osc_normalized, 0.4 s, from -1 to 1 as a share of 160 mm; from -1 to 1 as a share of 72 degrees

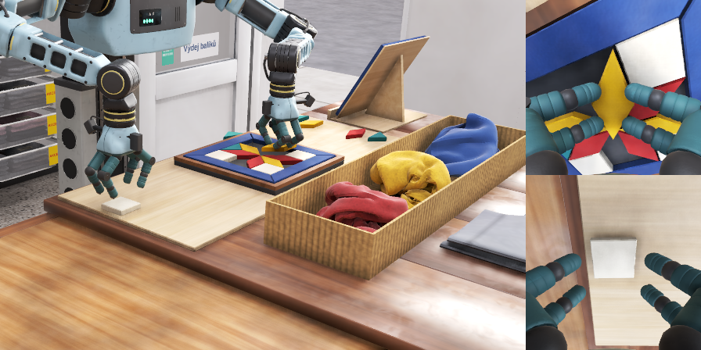R 397 -400 50, 0 0 -100, -3 100 0, 57, tips 19 -37 119, 19 36 119, -19 36 119, -19 -37 119. L 450 60 40, 0 0 -100, 93 -38 0, 19, tips 19 17 109, 19 -18 109, -19 -17 109, -19 16 109. Base. Camera 1428 -1368 594, -55 77 -34, 80 60 5

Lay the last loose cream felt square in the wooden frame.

[-0.001, 0.004, -0.129, 0.000, 0.000, 0.003, -0.07, 0.000, -0.005, 0.006, 0.000, 0.006, 0.003, 0.000, 0.006, 0.003, 0.000, -0.006, 0.007, 0.002, 0.000, -0.067, 0.007, -0.003, -0.007, 0.93, 0.000, 0.000, 0.000, 0.000, 0.000, 0.000, 0.000, 0.000, 0.000, 0.000, 0.000, 0.000, 0.000, 0.000, 0.000]
